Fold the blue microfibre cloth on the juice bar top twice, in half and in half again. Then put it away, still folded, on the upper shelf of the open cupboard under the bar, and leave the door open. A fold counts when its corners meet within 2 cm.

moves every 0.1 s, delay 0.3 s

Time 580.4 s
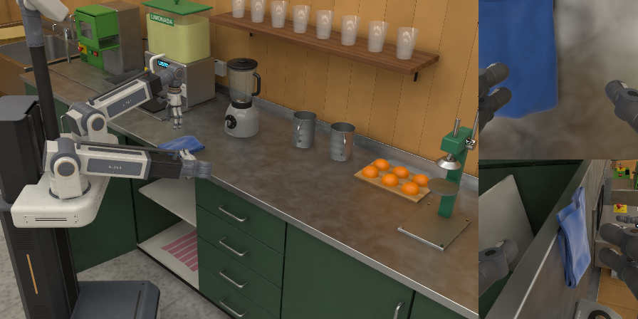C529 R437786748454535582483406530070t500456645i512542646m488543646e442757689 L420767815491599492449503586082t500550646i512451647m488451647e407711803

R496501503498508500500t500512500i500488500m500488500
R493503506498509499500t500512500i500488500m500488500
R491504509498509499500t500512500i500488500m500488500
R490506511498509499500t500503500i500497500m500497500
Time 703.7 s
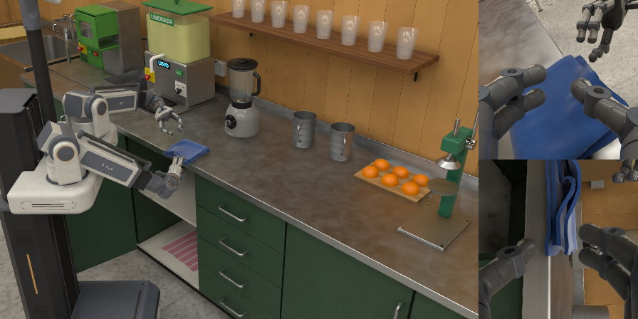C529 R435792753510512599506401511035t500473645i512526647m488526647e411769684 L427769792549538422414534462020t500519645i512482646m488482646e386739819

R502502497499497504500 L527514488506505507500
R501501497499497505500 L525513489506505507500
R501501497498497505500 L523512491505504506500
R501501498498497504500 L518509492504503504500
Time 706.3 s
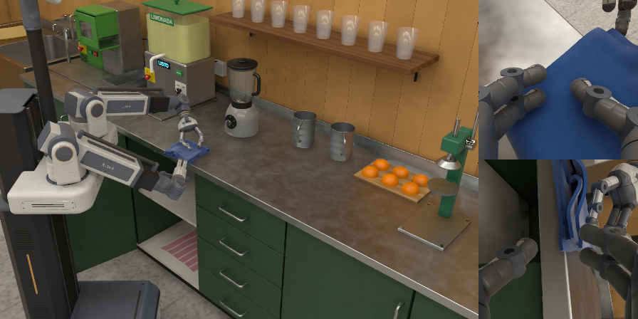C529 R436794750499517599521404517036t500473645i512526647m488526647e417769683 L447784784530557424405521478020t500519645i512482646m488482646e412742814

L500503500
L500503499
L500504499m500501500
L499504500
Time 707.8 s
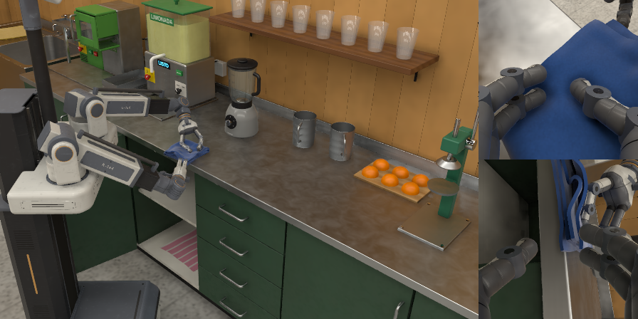C529 R436794750499517599521404517036t500473645i512526647m488526647e417769683 L447787784530557423405521478020t500519645i512482646m488482647e412745814

L500500495500503500500
L500500495500503500500
L499500495500503500500
L499500496500503500500t500501500
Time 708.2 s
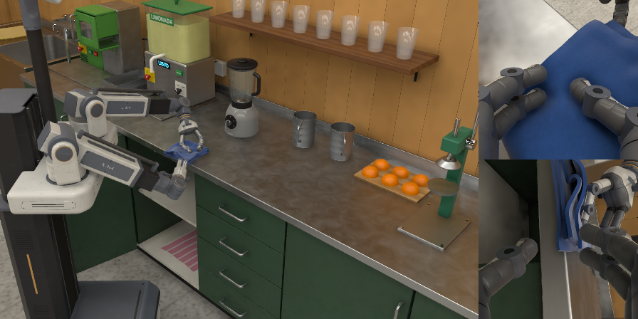C529 R436794750499517599521404517036t500473645i512526647m488526647e417769683 L447787783527557423404521481019t500519646i512482646m488482646e413745814

Lm500500501
hold
hold
R500499501
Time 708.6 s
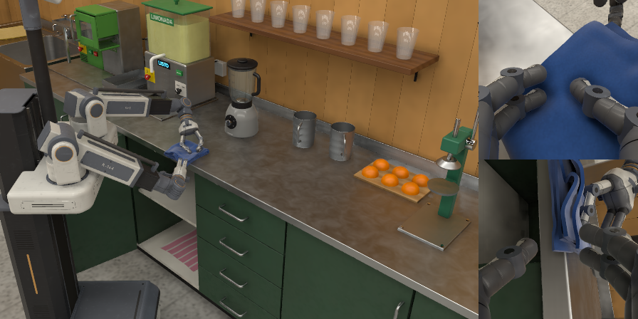C529 R436794750499517599521404517036t500473645i512526647m488526647e417769683 L447787782524557421403521486019t500519646i512482646m488482646e415745813

R500499503500500499500 Lm500499500
R500499505 Lt500502500
R500499505500500498500
R500499505
R500499505500500499500
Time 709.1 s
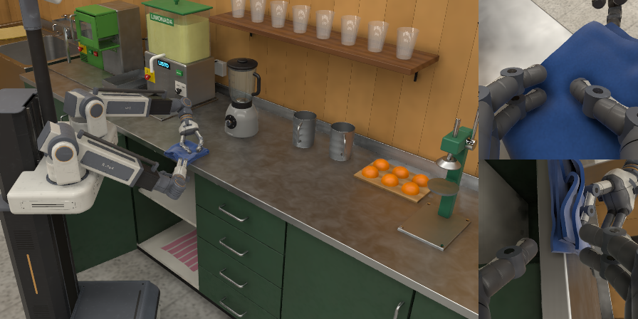C529 R436794752500517599520403517036t500473645i512526647m488526647e417769684 L447787782524557421403521486019t500519645i512482646m488482647e415745813

R500499506
R500499506500500499500
R500499505 Lt500501501
R501499505
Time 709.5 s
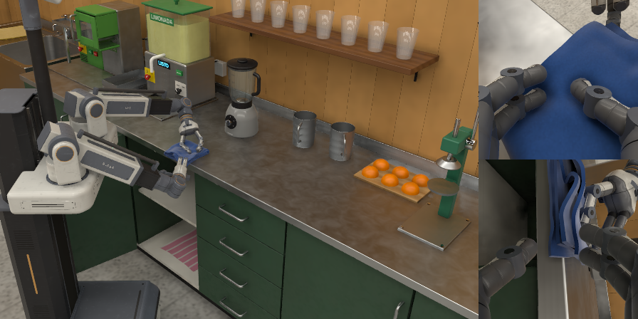C529 R436794754500517599518403517036t500473645i512526647m488526647e417769685 L447787782524557421403521486020t500519645i512482646m488482646e415745813

R501499505
R501499505
R501499505
R501498505
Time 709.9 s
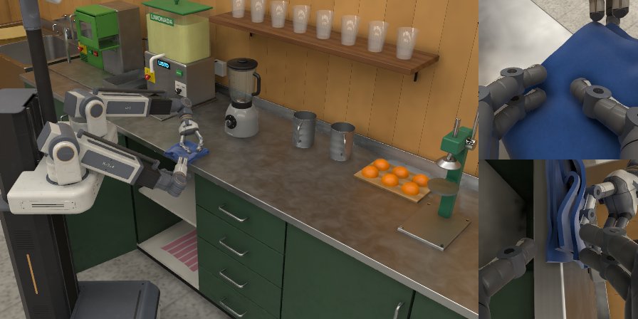C529 R437794757500517599517403517036t500473645i512526647m488526647e418769688 L447787782524557421403521486020t500519646i512482646m488482646e415745813

R501498505
R501498505
R501499505 Lm500499501
R501499505
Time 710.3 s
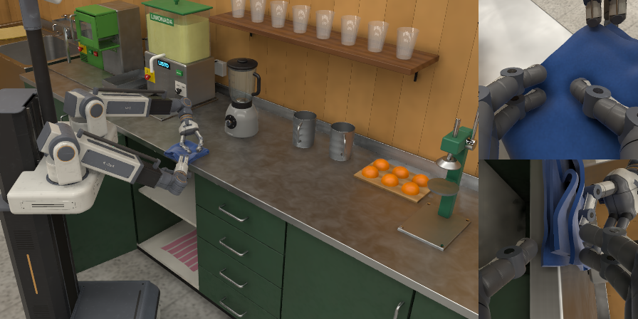C529 R437794759500517599517403517036t500473645i512526647m488526647e419769690 L447787782524557421403521486020t500519646i512482646m488482646e415745813

R501498505
R501498505 Lt500502500
R502498505
R502497504498500500500
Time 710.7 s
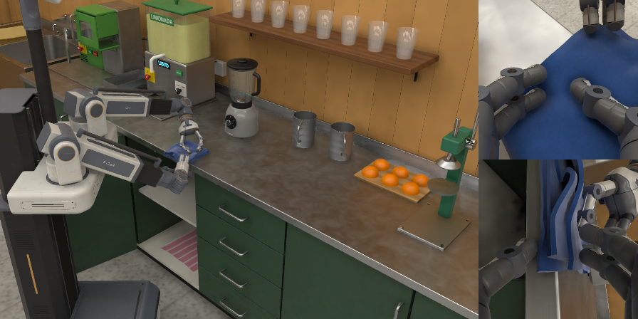C529 R438794761500517598517403517036t500473645i512526647m488526647e419769692 L447787782524557421403521486020t500519646i512482646m488482647e415745813

R501495503495500501500 Lt500502501
R500493502492501502500 Lm500499500
R500492501490501502500
R500492501490501502500
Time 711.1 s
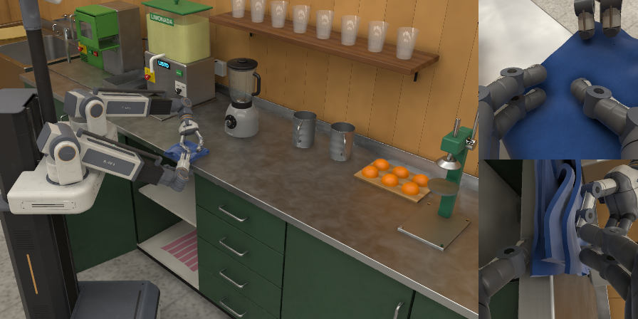C529 R439793763500521598518404520036t500473645i512526647m488526647e420766694 L447787782524557421403521486020t500519645i512482646m488482647e415745813

R500493502490501502500
R499493502490500502500
R500492502490501502500 Lt500501500
R500493502490501502500
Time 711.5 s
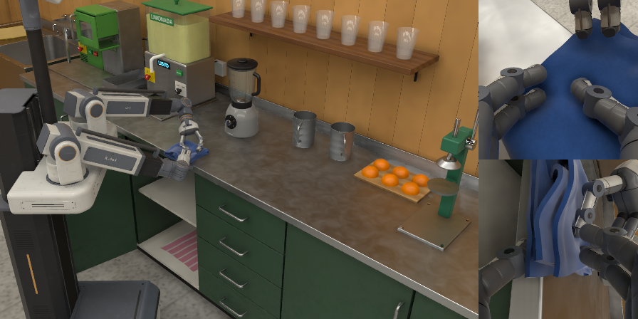C529 R439791764500535594521408534036t500473645i512526647m488526647e419757696 L447787782524557421403521486020t500520646i512482646m488482647e415745813

R500495503489501502500
R500497503489501502500
R500498501493501501500
R499499500497500501500
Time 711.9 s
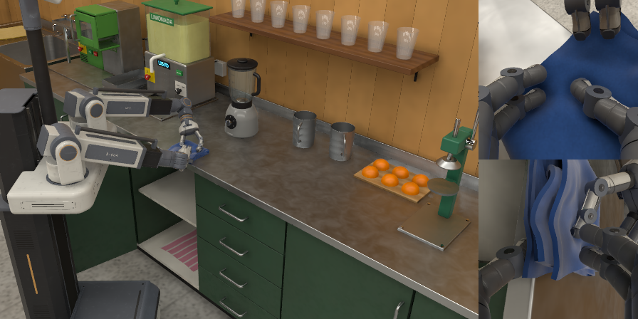C529 R439789765500549587524415547036t500473645i512526647m488526647e419749700 L447787782524557421403521486020t500519645i512482646m488482647e415745813

hold
R500499500500500500500
Rt500502500i500498500m500498500
Rt500505500i500495500m500495500
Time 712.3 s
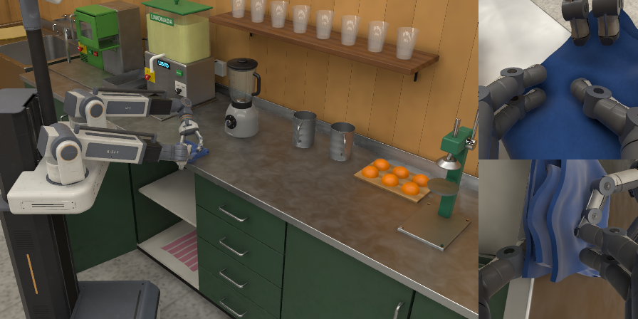C529 R439789766500554584526419553036t500473645i512526647m488526647e419746702 L447787782524557421403521486020t500519645i512482646m488482647e415745813

Lt500501501
Rt500505500i500495500m500495500
Rt500505500i500495500m500495500
Rt500505500i500495500m500495500
Rt500505500i500495500m500495500
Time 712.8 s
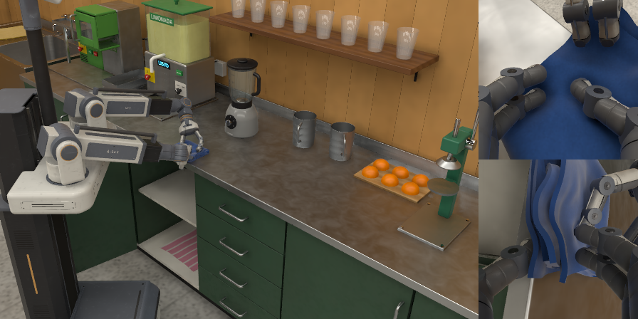C529 R439789766500554584526419553026t500478645i512521647m488521647e419746702 L447787782524557421403521486020t500519646i512482646m488482647e415745813

Rt500505500i500495500m500495500 Lt500501500
Rt500505500i500495500m500495500
Rt500505500i500495500m500495500
Rt500505500i500494500m500494500
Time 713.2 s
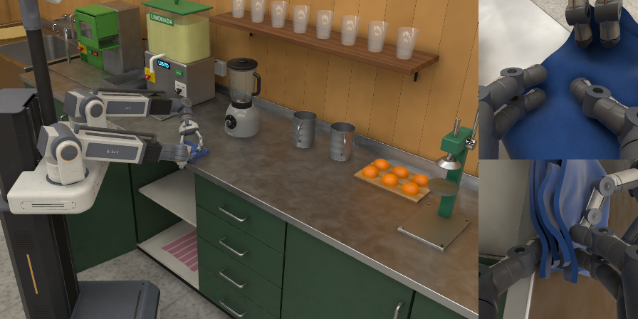C529 R439789766500554584526419553015t500483645i512516647m488516647e419746702 L447787782524557421403521486020t500519646i512482646m488482647e415745813

Rt500506500i500494500m500494500
Rt500507499i500493499m500493499
Rt500502499i500492499m500493499
Ri500492499m500492499 Lm500500501
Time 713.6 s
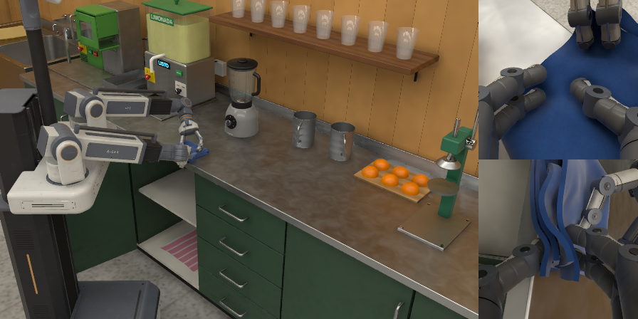C529 R439789766500554584526419553009t500486646i512512647m488512647e419746702 L447787782524557421403521486020t500519646i512482646m488482647e415745813

Rt500506498i500495498m500495498
Rt500516494i500490495m500490495
Rt500525489i500484492m500485492 L500499499
R499499499t500528486i500481490m500481490 L499494500501500500500
Rt500526486 L497487501501501499500m500500499
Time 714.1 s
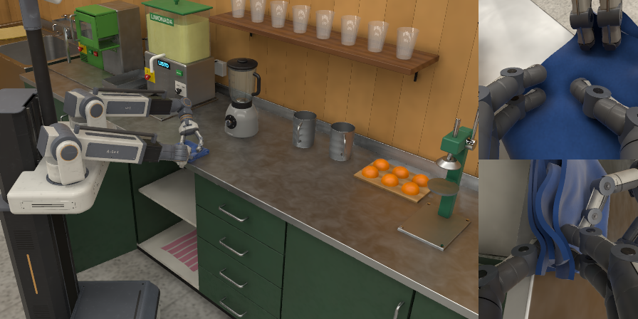C529 R439789766500554584526419553008t500484647i512509648m488509648e419746702 L447787782524557421403521486020t500519646i512482646m488482647e415745813

L495480504t500501500
L493475507500501498500
R499495500499499499500 L491471512500499496500t500499500
R499490501498499498500 L487469517500496495500t500499500
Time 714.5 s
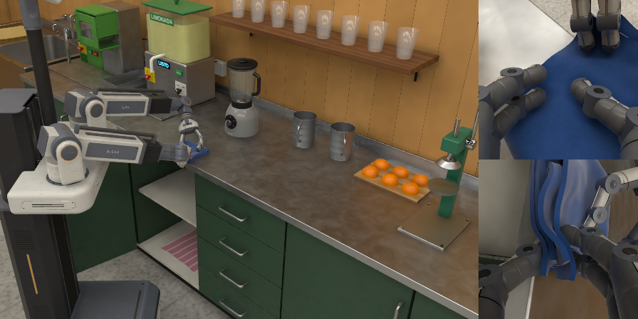C529 R439789766500554584526419553003t500488646i512509647m488509647e419746702 L446784782524557422403522487020t500520646i512482646m488482647e414741814

R499483502497498497500 L483467524499492493500
R499477502495497496500 L479466529499488491500
R499473503494496495500 L477464533499486490500
R499471503494496494500 L477462533499485489500
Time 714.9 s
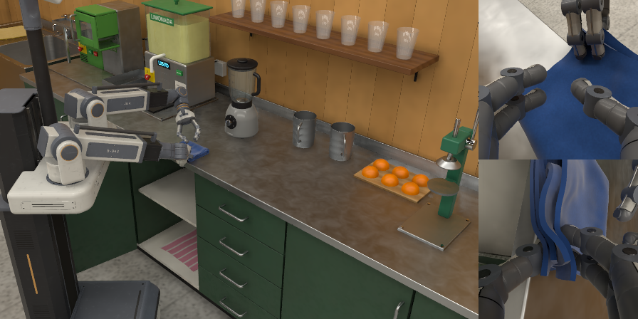C529 R439786766500556583524420554003t500488646i512508647m488509647e419742703 L442772788530556423405527483020t500519646i512482646m488482646e405732818

R498470503494496495500 L480463529499487489500
R497470503493496496500 L483463524500490489500
R497470503492497496500 L487461520501492490500
R496470502492497497500 L490460516502494491500
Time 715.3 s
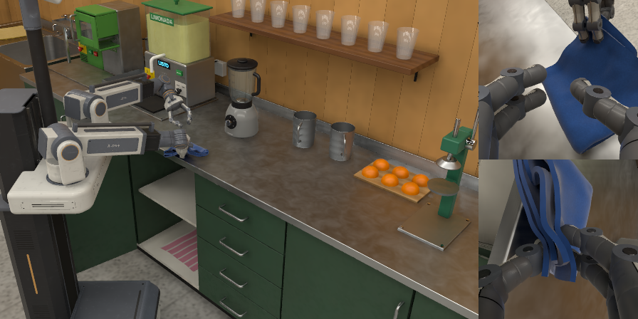C529 R439775767500563578515423562003t500488646i512508647m488509647e418729706 L433757803553549431416541464020t500519646i512482646m488482646e387723824

R494469502492497497500 L491458514503495491500
R493467502491498497500 L491456513503495491500
R491467501490498498500 L491454513503495491500
R491467501489498498500 L491452513503495491500
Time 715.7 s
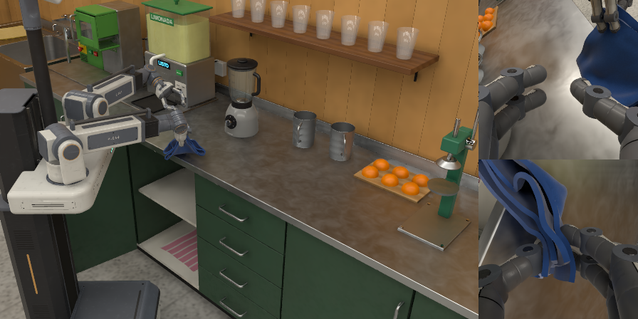C529 R438764769500571571508429570003t500488646i512508647m488509647e418719710 L429743811565543437426551457020t500519646i512482646m488482646e379716826

R491470501490499498500 L492450512504494491500
R490473501490499499500 L492450511504494491500
R489479500491499500500 L493450510504494491500
R489484500491500500500 L493450511504494492500
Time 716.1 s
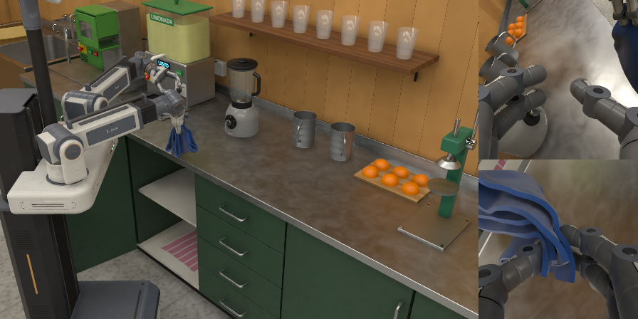C529 R434749769501581558503442581003t500488646i512508647m488508647e414701718 L425721818576536446438563454020t500519646i512482646m488482646e370700827

R487490499492501500500 L494450510504495492500
R485493498493502500500 L494452509503495493500
R482495496493502500500 L495454508503494493500
R479495495492502501500 L495456508503494493500
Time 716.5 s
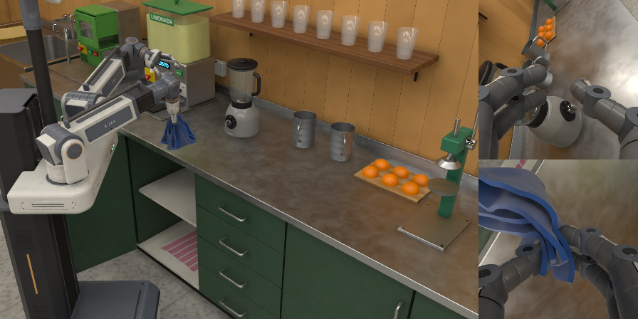C529 R430742769502588547503453588003t500488646i512508646m488508646e411692723 L422700823584530455449573454020t500519646i512482646m488482646e364686827

R476496495492503501500 L495459507502495494500
R476496494493503501500 L495462506502496495500
R476496493494503501500 L496465505502496496500
R477497493494503501500 L497469504502496496500
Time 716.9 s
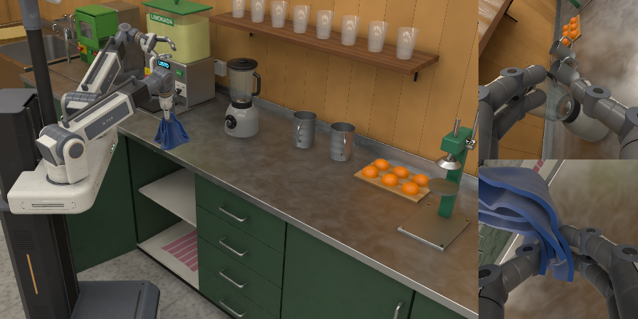C529 R422740768503593537507463593003t500488646i512507646m488508646e403689727 L420681827590524463460579454020t500519646i512482646m488482646e360674827

R480498493494502501500 L498474503501497497500
R483498495495502501500 L498480502501498497500
R487498496 L498485501501498498500
R491498497498501500500 L499491500
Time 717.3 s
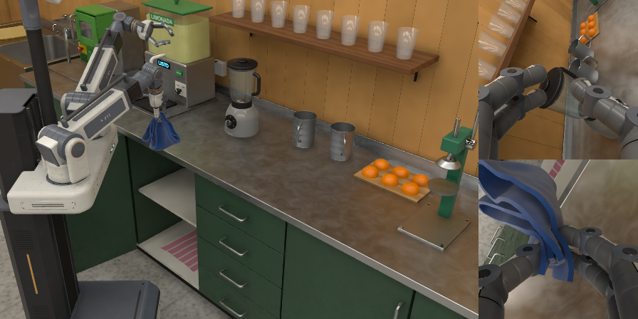C529 R413739766503596529511471595003t500488646i512507646m488508646e397687728 L419669830593520469466582454020t500519646i512482646m488482646e358667827

R496498497 L499495499
hold
R500499499
hold
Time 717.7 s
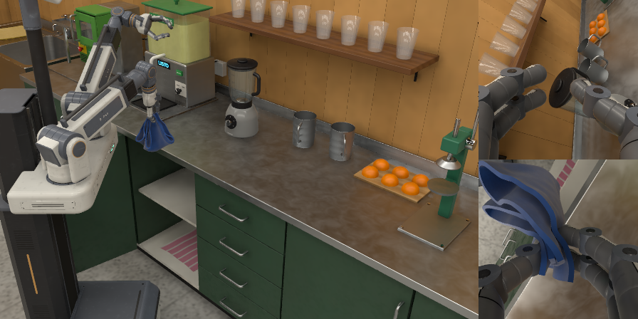C529 R407739764504597524513476596003t500488646i512507646m488508646e392686729 L419662831594518471470584454020t500519646i512482646m488482646e357663827

hold
hold
L501498498
hold
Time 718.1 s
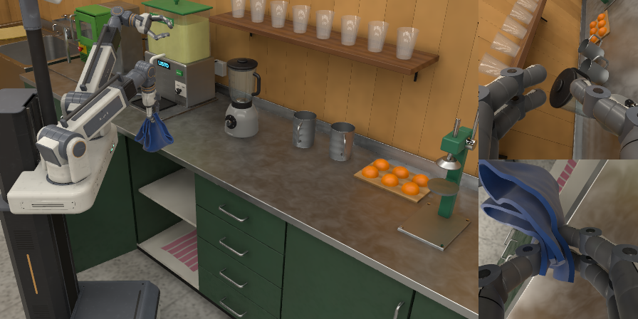C529 R407739764504597524513476596003t500488646i512507646m488508646e392686729 L418662831594518471470584454020t500519646i512482646m488482646e357663827

hold
hold
L499499498
hold
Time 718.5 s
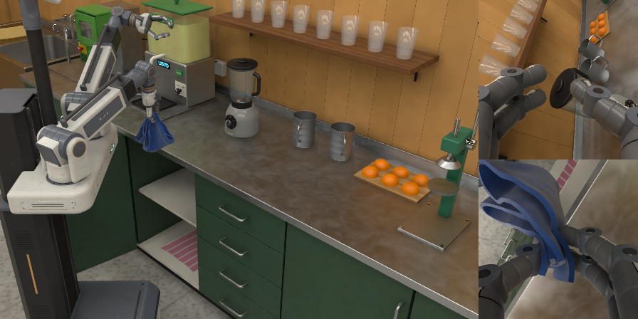C529 R407739764503597524513476596003t500488646i512507646m488508646e392686729 L419662831594518471470584454020t500519646i512482646m488482646e357663827

hold
hold
hold
hold
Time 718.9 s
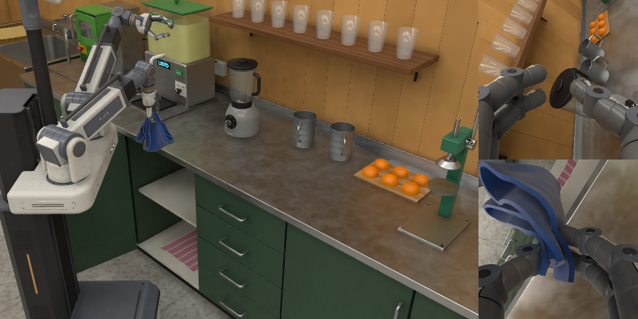C529 R407739764503597524513476596003t500488646i512507646m488508646e392686729 L419662831594518471470584454020t500519646i512482646m488482646e357663827

hold
hold
hold
hold
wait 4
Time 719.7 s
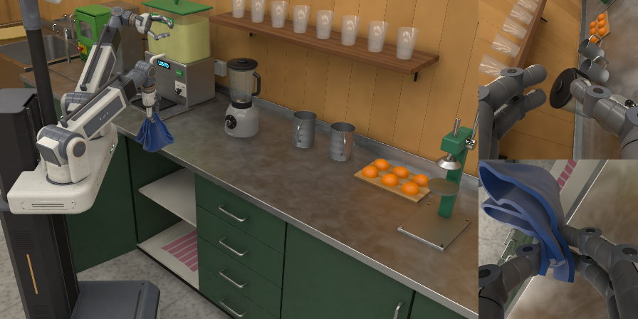C529 R407739764503597524513476596003t500488646i512507646m488508646e392686729 L419662831594518471470584454020t500519646i512482646m488482646e357663827

R500500499 L500500499
R500503499e501503500 L500502499e501504500
R500506499e500507500 L500506498e500508500
R499509499e500510500 L500509498e499511500
R499512499e500513500 L500512499e500514500
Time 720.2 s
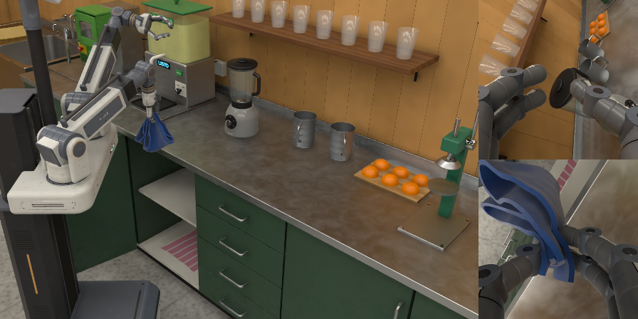C529 R407740764503597524513476596003t500488646i512507646m488508646e392687729 L419663831594518471470584454020t500519646i512482646m488482646e357664827

R500516499e500517500 L500516499e499517501
R500519499e500520500 L500519499e500521499
R500521498e500522499 L499521498e500523499
R500525498e500525499 L499525498e499526499
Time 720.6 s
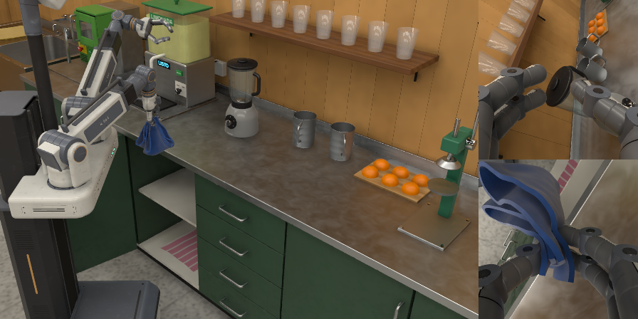C529 R407745764503597524513476596003t500488646i512507646m488508646e392693729 L419669831594518471470584454020t500519646i512482646m488482646e357670827

R500527499e500527500 L500527499e500528499
R500525499e500525500 L500525499e500526500
R499522499e500523500 L500522499e500524500
R499522499e500523500 L499521499e500524500
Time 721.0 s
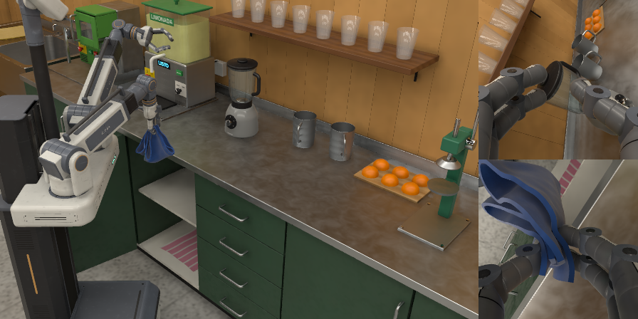C529 R407756764503597524513476596003t500488646i512507646m488508646e392704728 L419680831594518471470584454020t500519646i512482646m488482646e357680827

R500522499e500523500 L500521499e500523500
R500523499e500523500 L500523498e500524499
R500522499e500523500 L500522498e500524499
R500522499e500523500 L499522499e500524500
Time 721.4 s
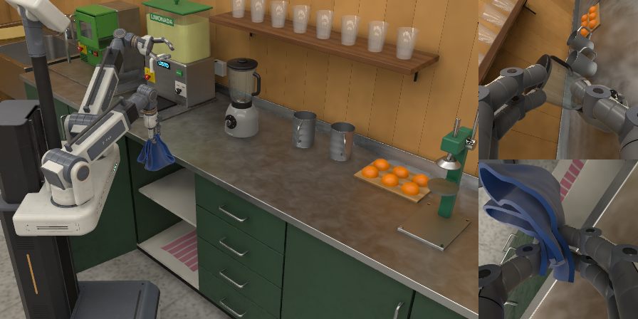C529 R407767764503597524513476596003t500488646i512507646m488508646e392714728 L419690831594518471470584454020t500519646i512482646m488482646e357690827

R500522499e500523500 L499522499e500524500
R500522499e500523500 L500522499e500524500
R499521499e500522500 L500520499e500523500
R499521499e500522500 L500521499e500523500
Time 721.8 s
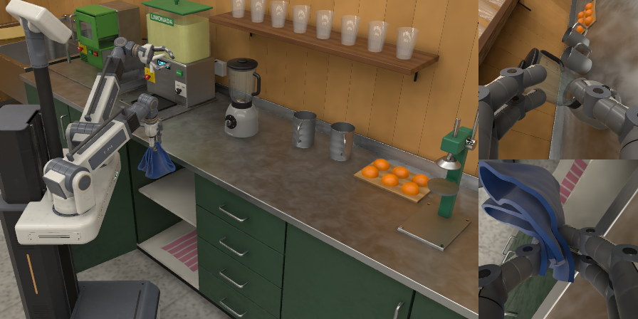C529 R407777764504597524513476596003t500488646i512507646m488508646e392724728 L419700831594518471470584454020t500519646i512482646m488482646e357700827

R500522499e500523500 L500522498e500524499
R500523499e501523500 L500523498e500525499
R500523499e500524500 L500523499e500524500
R500521499e500522500 L499521499e500523500
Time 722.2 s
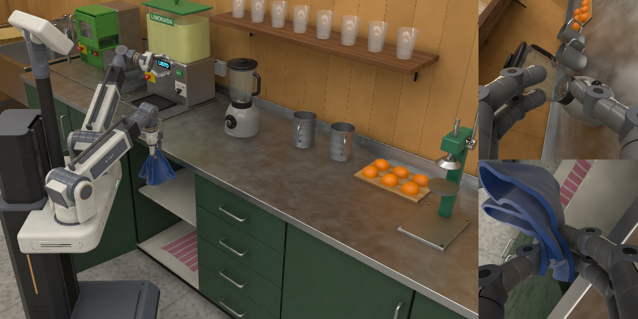C529 R407786764503597524513476596003t500488646i512507646m488508646e392734728 L419710831594518471470584454020t500519646i512482646m488482646e357710827

R500521499e500522500 L499521499e500523500
R500522499e500523500 L500521499e500524500
R500522499e500523500 L500522499e500524500
R500522499e500523500 L500522498e500524499
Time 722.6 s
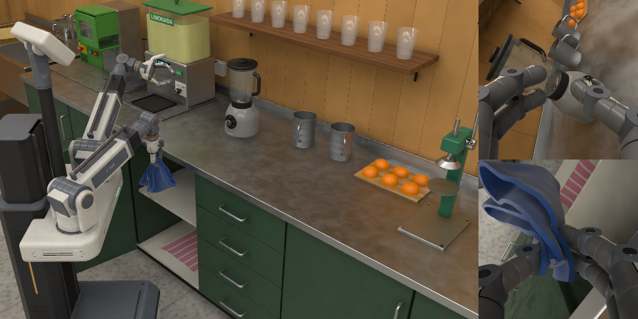C529 R407796764503597524513476596003t500488646i512507646m488508646e392744728 L419720831594518471470584454020t500519646i512482646m488482646e357720827

R500522499e500523500 L500522498e500524499
R500522499e500523500 L500521499e500523500
R499522499e500523500 L500522499e500524500
R499523499e500524500 L499523499e499525500
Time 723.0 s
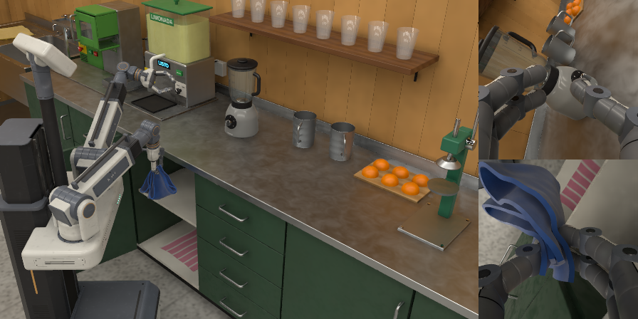C529 R407805764503597524513476596003t500488646i512507646m488508646e392751728 L419728830594518471470584454020t500519646i512482646m488482646e357728827

R500522499e500523500 L499522499e500524500
R500522500e500523500 L500522499e500524500
R500522499e500523500 L500522499e500524500
R500522499e500523500 L500522499e500524500
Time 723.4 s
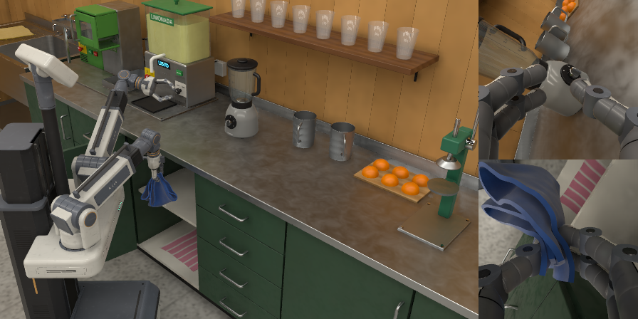C529 R407816764503597524513476596003t500488646i512507646m488508646e392764728 L419740831594518471470584454020t500519646i512482646m488482646e357740827

R500522499e500523500 L500522499e500524500
R500522500e500523500 L500521499e500523499
R500521499e500522500 L500521499e500523500
R500519499e500521500 L499519499e500522500
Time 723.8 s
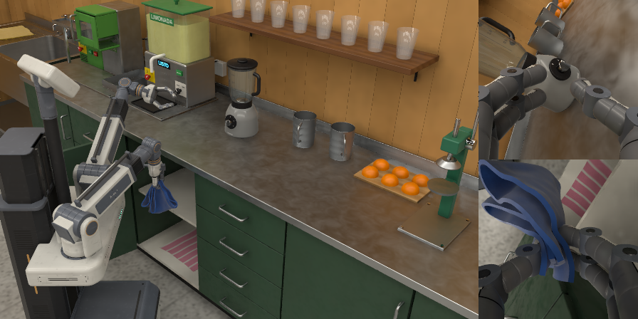C529 R407825764504597524513476596003t500488646i512507646m488508646e392771728 L419748831594518471470584454020t500519646i512482646m488482646e357748827

R500517499e500519500 L499517499e500519500
R499514499e500515500 L500513499e499515500
R499510499e500511500 L500510498e500512499
R500506500 L500506498
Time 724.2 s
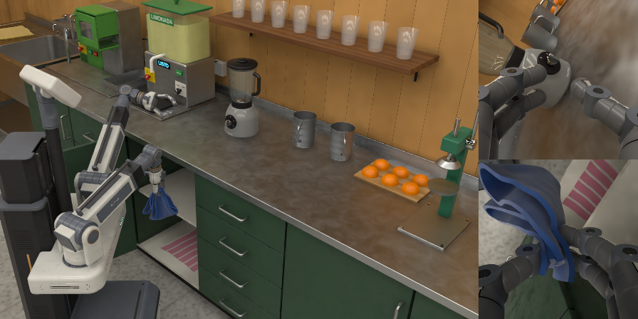C529 R407835764503597524513476596003t500488646i512507646m488508646e392783729 L419758831594518471470584454020t500519646i512482646m488482646e357759827

R500504500 L500504499
hold
hold
R500499499
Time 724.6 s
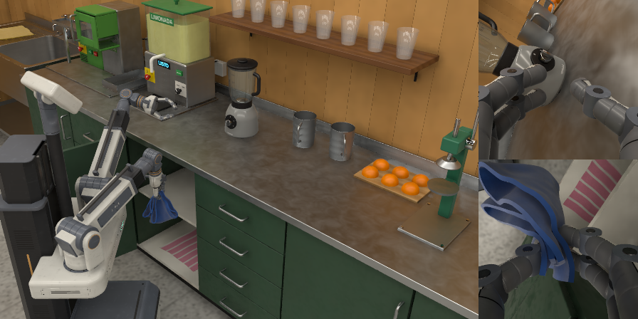C529 R407838764503597524513476596003t500488646i512507646m488508646e392786729 L419762830594518471470584454020t500519646i512482646m488482646e357762827

hold
hold
hold
hold
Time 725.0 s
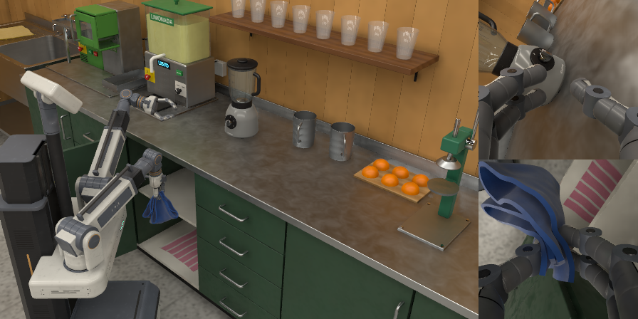C529 R407839764503597524513476596003t500488646i512507646m488508646e392786729 L419762830594518471470584454020t500519646i512482646m488482646e357763827

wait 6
R499499501502500500500
R498499504504499500500
R497500508506497500500
R496500513508496499500
R496500517511495499500
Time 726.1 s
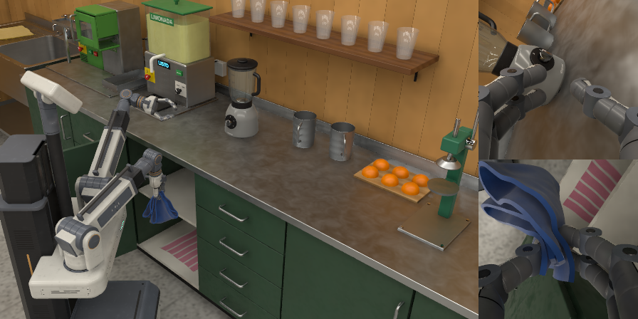C529 R407839764503597525513475596003t500488646i512507646m488508646e392786728 L419762830594518471470584454020t500519646i512482646m488482646e357763827

R496500519514494499500
R496501521516493499500
R495501524516494499500
R496501525517494500500
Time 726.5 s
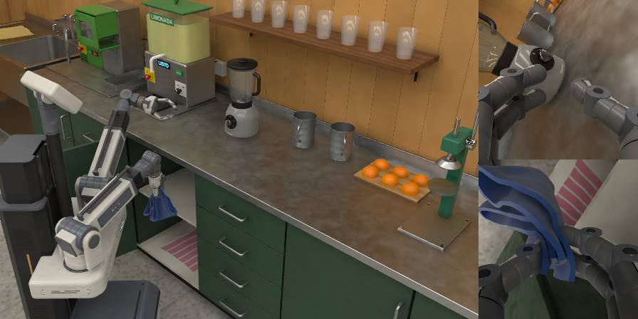C529 R405839771502592538507461592003t500488646i512507646m488508646e391790726 L419762830594518471470584454020t500519646i512482646m488482646e357763827

R497501525517495500500
R499501524517497500500
R501500524516498501500
R503500523516499501500
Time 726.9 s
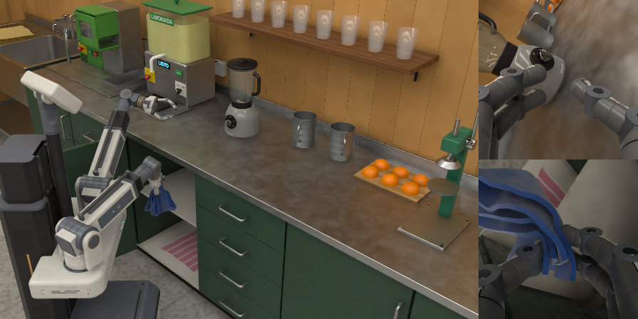C529 R404840781499583556499444583003t500488646i512508647m488508647e391794725 L419762831594518471470584454020t500519646i512482646m488482646e357763827

R504501524516501500500
R505501526516504500500
R507501528516505500500
R509501530516506500500
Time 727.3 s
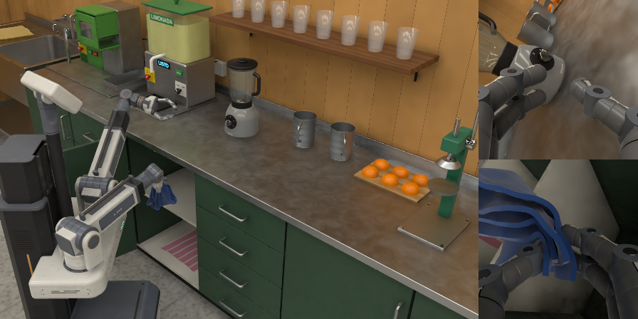C529 R404840793496565576497424565003t500489646i512508647m488509647e392804726 L419762830594518471470584454020t500519646i512482646m488482646e357763827

R511501531515507500500
R514501530514507499500
R518500529512507499500
R522500529510508499500
